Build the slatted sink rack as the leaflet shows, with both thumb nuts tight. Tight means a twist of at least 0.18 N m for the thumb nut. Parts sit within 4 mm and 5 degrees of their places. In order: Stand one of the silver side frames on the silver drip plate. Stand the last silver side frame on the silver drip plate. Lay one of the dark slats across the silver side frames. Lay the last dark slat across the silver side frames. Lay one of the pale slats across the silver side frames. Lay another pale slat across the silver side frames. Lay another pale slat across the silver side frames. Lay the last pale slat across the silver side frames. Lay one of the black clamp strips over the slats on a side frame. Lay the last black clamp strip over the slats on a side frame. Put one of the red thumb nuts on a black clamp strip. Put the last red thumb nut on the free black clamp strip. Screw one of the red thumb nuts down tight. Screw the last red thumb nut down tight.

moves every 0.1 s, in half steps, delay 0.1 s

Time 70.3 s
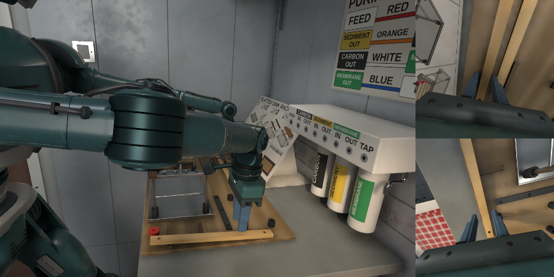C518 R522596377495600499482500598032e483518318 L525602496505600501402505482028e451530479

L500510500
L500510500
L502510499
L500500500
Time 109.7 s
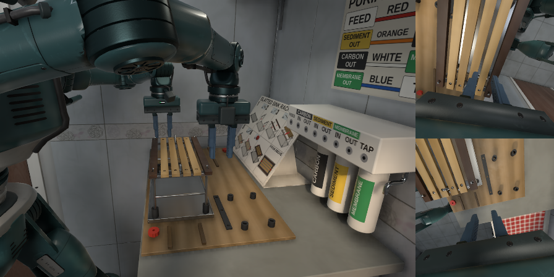C518 R513557386500600500598500518030e481493318 L465559446500600500404500472030e418518503

R528584526 L499482530498464501500
R520598519 L500490531498464501500
R513604514 L500494531500464500500
R508608507 L498498532501464502500
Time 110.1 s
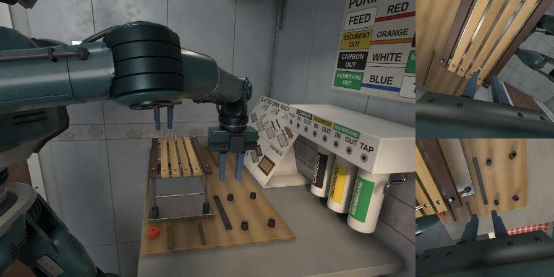C518 R517575390500600500598500518030e483502325 L465557452499600499414499450030e413517504

R504606505 L499498530499462503500
R503588501 L499500530498462501500
R502564499 L500502531500464500500
R500534500 L500504531500464500500
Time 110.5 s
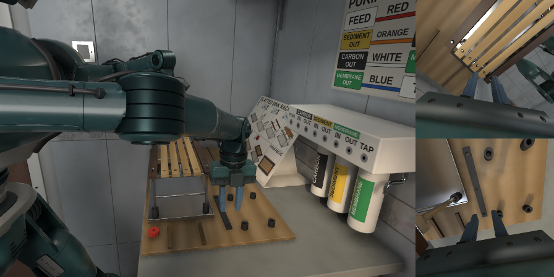C518 R518597391500600500598500518030e482517330 L465557459498600498434498425030e407515505

L500504531498464501500
L498506532498464501500
L497510530500464500500
L499514530500464500500
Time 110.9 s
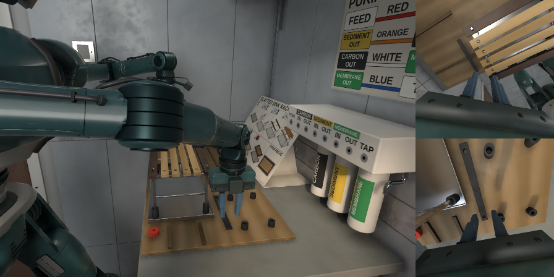C518 R518599391500600500598500518030e482517330 L464558466499600497457497410030e401514506

L500516531498464501500
L500520531498464501500
L499526530500464500500
L501534529500462500500
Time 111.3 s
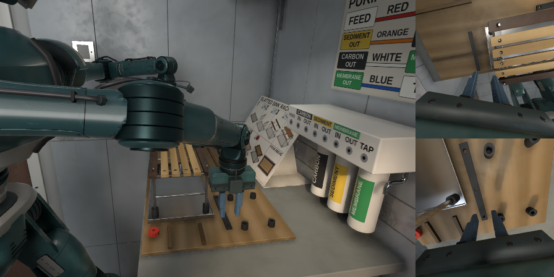C518 R518599391500600500598500518030e482517330 L464563473499600496484496401030e396513506

L501544530499464498500
L499562530499466498500
L500578527500468500500
L501592520500478500500
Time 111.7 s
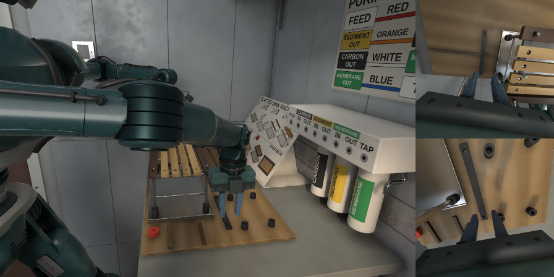C518 R518598391500600500598500518030e482517330 L464574479500600495508495400030e393513506

L501598511500488500500
L500584504499494498500
L501562502
L500532500
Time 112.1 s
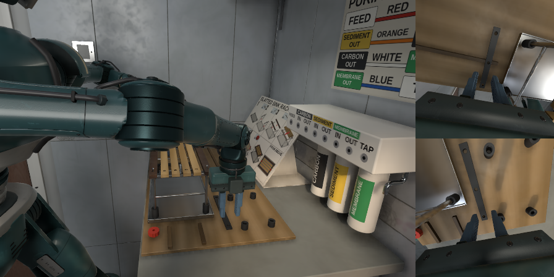C518 R518598391500600500598500518030e482517330 L464595481501600495517495402030e396516506

hold
L500500500
hold
R500504500
R497518499500498500500
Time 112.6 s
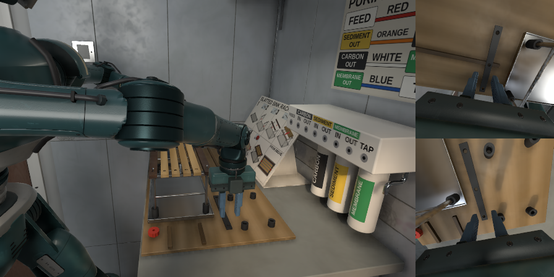C518 R518599391500600500598500518030e482517330 L464596481501600495517495402030e396516506

R495530498501496502500
R496532500
R498524501502500499500
R498512501
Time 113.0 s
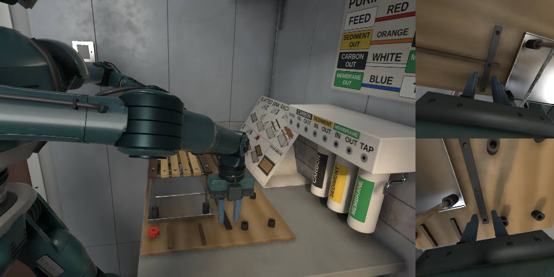C518 R517604391499600500598501520030e482521330 L464596481501600495517495402030e396516506

R499504498
hold
R502500499500500500470
hold
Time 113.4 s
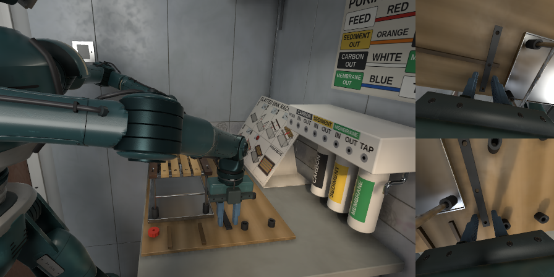C518 R517605390500600501598500519029e482521330 L464596481501600495517495402030e396516506

R500500500
hold
hold
hold
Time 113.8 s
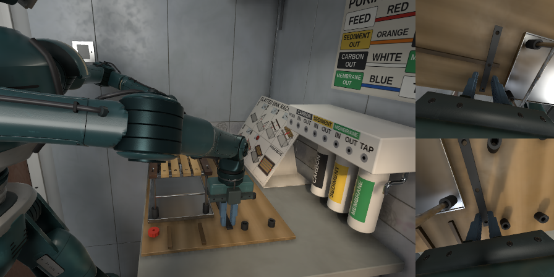C518 R517605390500600501598500519015e482521330 L464596481501600495517495402030e396516506

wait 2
L499502498
L501506497
L501510497
L501512497501498502500
L500512496
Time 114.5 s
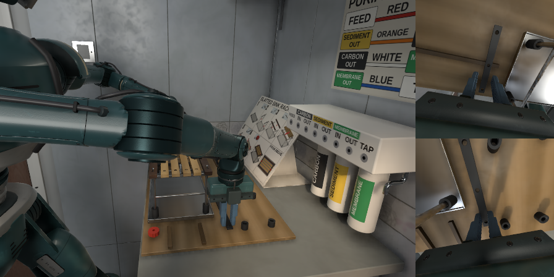C518 R517605390500600501598500519015e482521330 L464597480501600495517495402030e396517506

L502510495
L501510497
L501510497
L501510497
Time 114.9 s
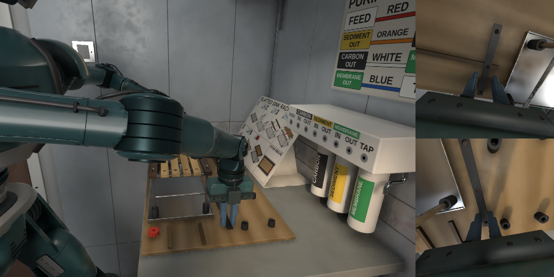C518 R517605390500600501598500519015e482521330 L465599479501600495518495402030e398518506

L499510498
L500510500
L500510500
L500510500
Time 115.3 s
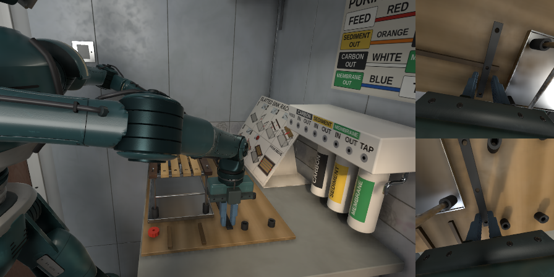C518 R517605390500600501598500519015e482521330 L465602479500600495518495402030e398519506

L500510500
L500510500
L500510500
L500510500
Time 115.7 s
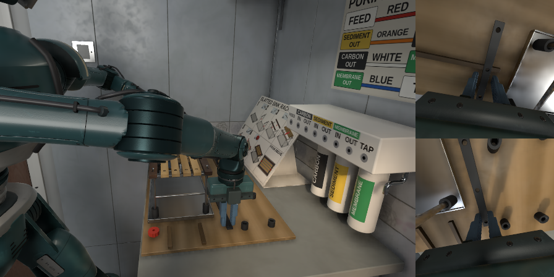C518 R517605390500600501598500519015e482521330 L465604479501600495518495402030e399520506

L502510499
L500500500
hold
hold
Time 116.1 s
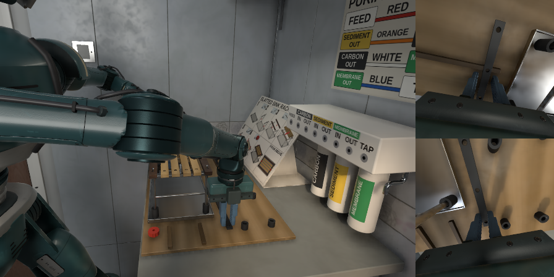C518 R517605390500600501598500519015e482521330 L465604479500600496518496402030e399520506

hold
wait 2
L500494500
L500488500
L500490500
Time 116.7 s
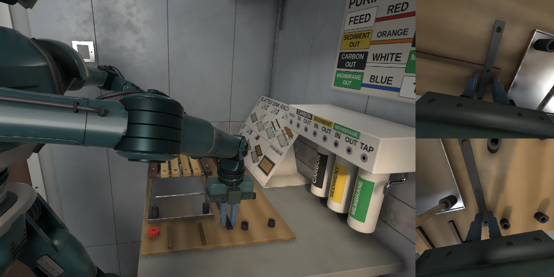C518 R517605390500600501598500519015e482521330 L465603479501600495518495402030e399520506

L500496500
hold
L500500500500500500470
hold
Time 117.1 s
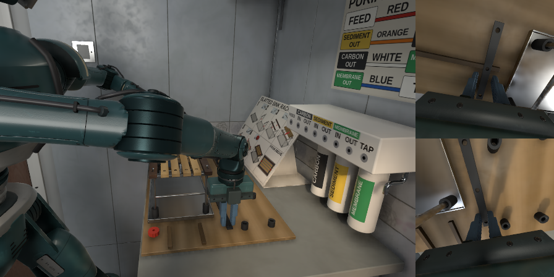C518 R517605390500600501598500519015e482521330 L465603479500600495518495402030e399519506

hold
hold
hold
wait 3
R500476500 L500478500
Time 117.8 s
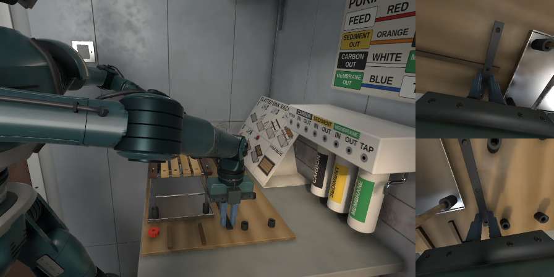C518 R517605390500600501598500519015e482521330 L465603479501600495518495402015e399519506

R500448500 L500452500
R499422498 L500424500
R497406499 L499408498
R497396499500498500500 L501400493
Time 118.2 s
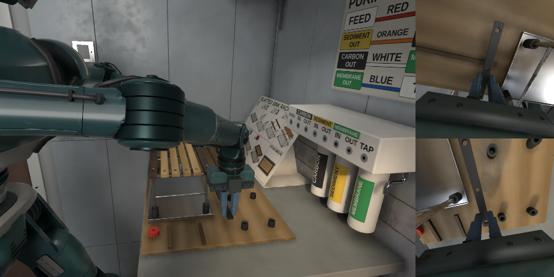C518 R517592390500600501598500519015e483512327 L465590479501600495518495402015e395515506

R496396500498494501500 L501402488
R495400503498484501500 L503410479
R490406507500476500500 L504420467
R487424506500470500500 L505436455
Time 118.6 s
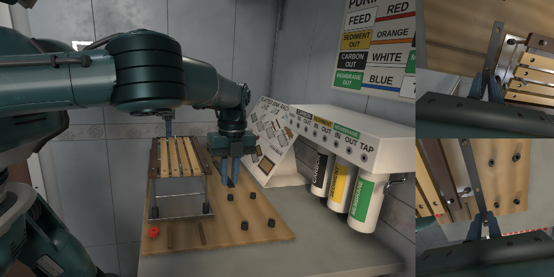C518 R516570391500600501596500528015e482500324 L465569475501600496518495402015e395513506

R486446507498466501500 L508452447
R486464509498464501500 L509470440
R487478511500464500500 L507486441
R486488509500464500500 L506506462
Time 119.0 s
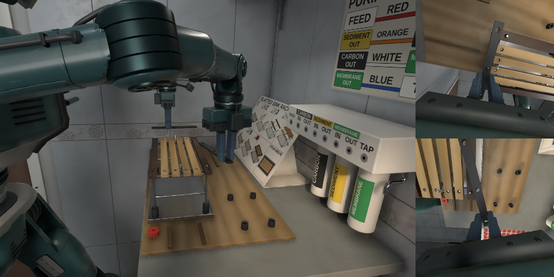C518 R513558393500600500586500552015e481496325 L466560464500600496518496402015e404516506

R486492509500464500500 L503522483
R486496509500464500500 L500520496
R486500509500464500500
R486502509500464500500 L500500500
